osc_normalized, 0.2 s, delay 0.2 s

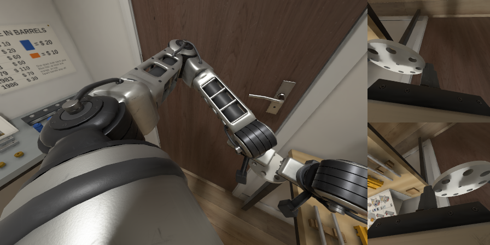R 447 34 904, 54 14 -83, -26 97 -1, 0. L 408 169 904, 54 16 -83, -28 96 1, 0. Base. Head 58 42. Camera 84 71 1272, 39 63 -67, 85 -53 0

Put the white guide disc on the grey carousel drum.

[0.000, 0.000, 0.000, 0.000, 0.000, 0.000, 0.99, 0.000, 0.000, 0.000, 0.000, 0.000, 0.000, 0.99, -0.006, 0.000, -0.002, 0.000, 0.000]
